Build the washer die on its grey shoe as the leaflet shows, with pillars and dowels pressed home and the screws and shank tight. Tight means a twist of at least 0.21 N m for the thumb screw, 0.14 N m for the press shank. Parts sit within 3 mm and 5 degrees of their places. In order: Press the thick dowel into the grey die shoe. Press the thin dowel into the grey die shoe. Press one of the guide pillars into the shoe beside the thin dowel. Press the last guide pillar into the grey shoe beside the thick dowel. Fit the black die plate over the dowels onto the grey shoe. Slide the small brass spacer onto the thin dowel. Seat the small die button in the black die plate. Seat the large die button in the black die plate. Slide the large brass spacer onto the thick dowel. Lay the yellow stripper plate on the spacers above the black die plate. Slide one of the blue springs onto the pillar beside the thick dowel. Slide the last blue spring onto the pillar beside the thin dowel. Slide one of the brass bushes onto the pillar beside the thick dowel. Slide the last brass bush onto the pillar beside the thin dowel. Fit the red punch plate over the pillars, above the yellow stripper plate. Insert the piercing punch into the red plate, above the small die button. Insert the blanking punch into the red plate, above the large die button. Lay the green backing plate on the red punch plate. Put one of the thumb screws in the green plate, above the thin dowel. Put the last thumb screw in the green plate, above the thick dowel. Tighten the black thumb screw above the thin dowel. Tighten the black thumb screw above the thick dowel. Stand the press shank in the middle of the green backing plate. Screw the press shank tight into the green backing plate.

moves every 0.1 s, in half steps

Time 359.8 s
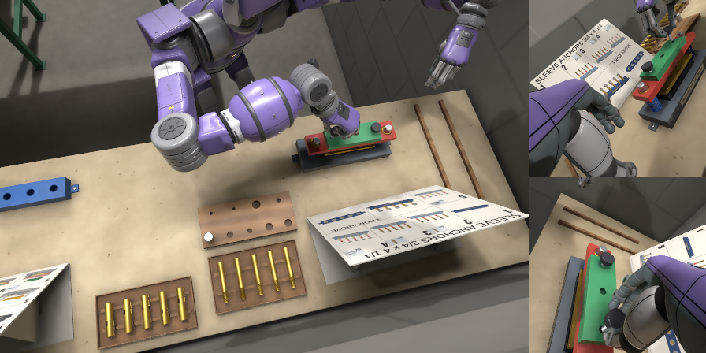C572 R560688344499600499598501481021t515529624i524565625m507566625r490543555e468648315 L631686386493598480535521591046t515484624i523422625m507423626r490460566e607680467

R501504502
hold
hold
R500500500
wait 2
R500502500
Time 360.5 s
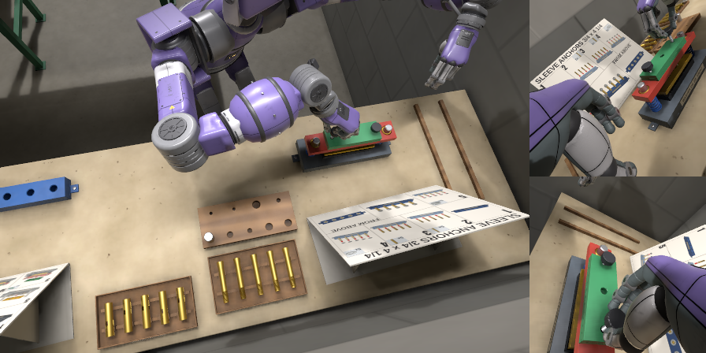C572 R560689344499600499598501481021t515529624i524565625m507566625r490543555e468648315 L631686386493598480535521591046t515484624i523422625m507423626r490460566e607680467

R500504500
R500504500
R500504500
R500506500
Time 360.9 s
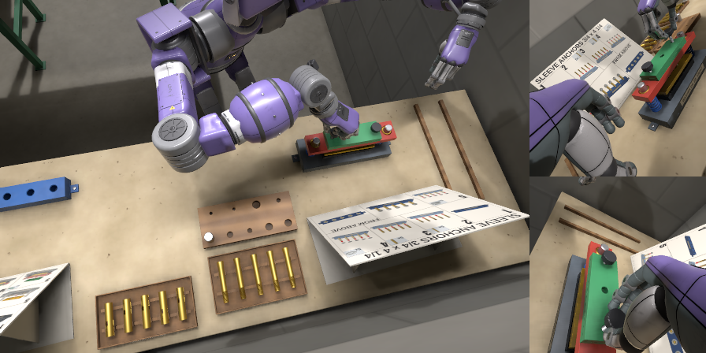C572 R560690344499600500598501481021t515529624i524565625m507566625r490543555e468649315 L631686386493598480535521591046t515484624i523422625m507423626r490460566e607680467

R500506500
R500504500
hold
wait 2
R502502499
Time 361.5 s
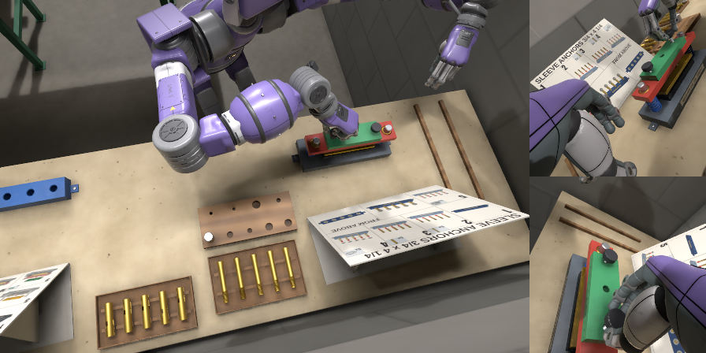C572 R560691344499600499598501481021t515529624i524565625m507566625r490543555e468649315 L631686386493598480535521591046t515484624i523422625m507423626r490460566e607680467

R502506499
R500508500
R500508500
R500508500
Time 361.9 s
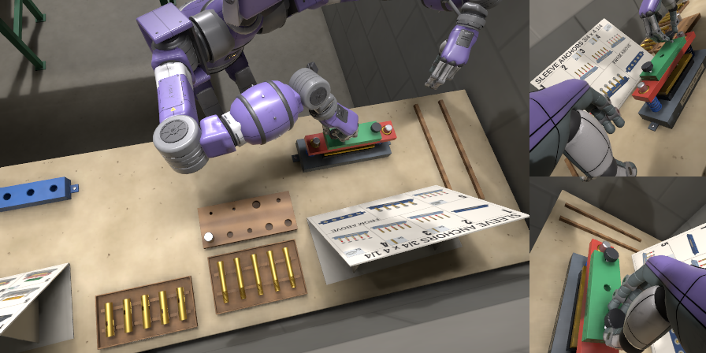C572 R560692344499600499598501481021t515529624i524565625m507566625r490543555e469650315 L631686386493598480535521591046t515484624i523422625m507423626r490460566e607680467

R500508500
R500508500
R500508500
hold
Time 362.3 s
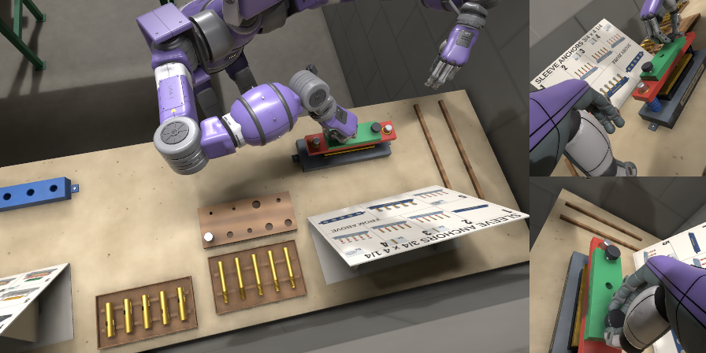C572 R560694344499600500598501481018t515530623i523563625m506564624r490543555e469651314 L631686386493598480535521591046t515484624i523422625m507423626r490460566e607680467

hold
hold
R500504500500506500500t500513497i499495499m499494499
R500502500500510500500t500514496m499493498
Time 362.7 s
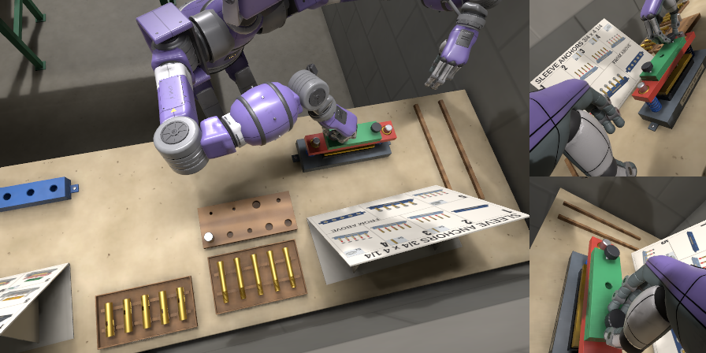C572 R560694344500600500598500479018t514531623i523562625m506564624r490543555e469651314 L631686386493598480535521591046t515484624i523422625m507423626r490460566e607680467

R500502500500518500500t501515496i499494498
R500504500500524500500m500492498
R500504500500530500500e514480509
R502504499500534500500e518478512
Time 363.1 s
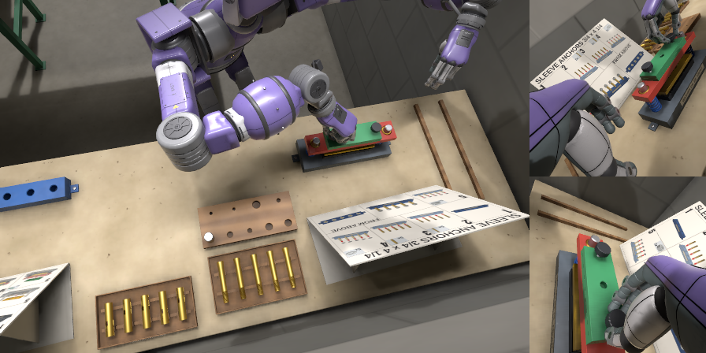C572 R560694344500600500593500462017t514531624i523562624m506564625r490543555e470648316 L631686386493598480535521591046t515484624i523422625m507423626r490460566e607680467

R502504499500536500500
R499504498501534502500
R499504498501534502500
R500504500500536500500
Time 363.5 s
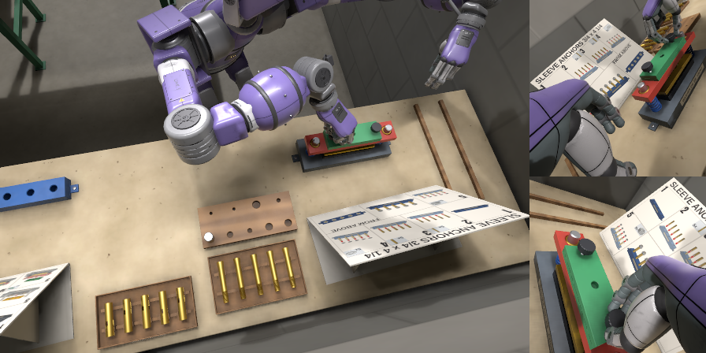C572 R560694344500600500581500441017t514531624i523562624m506564625r490543555e475645318 L632686387493598480535521591046t515484624i523422625m507423626r490460566e607680467

R500504500498536501500
R499504498499534503500
R499504498501534502500
R499504498500534500500
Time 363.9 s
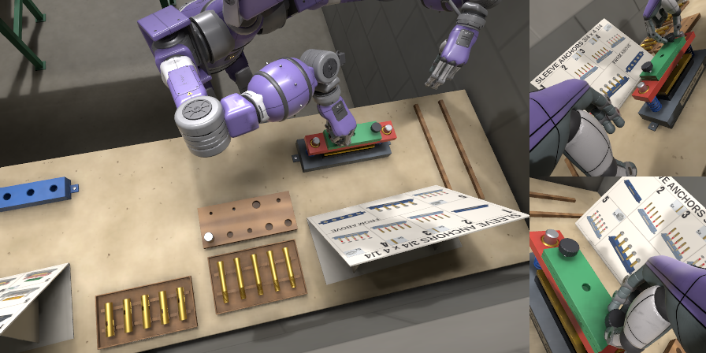C572 R560694344499600500566500425017t514531624i523562624m506564625r490543555e480642321 L632686387493598480535521591046t515484624i523422625m507423626r490460566e607680467

R499504498500534500500
R499504498500534500500
R497504499501536502500
R497504499501536502500
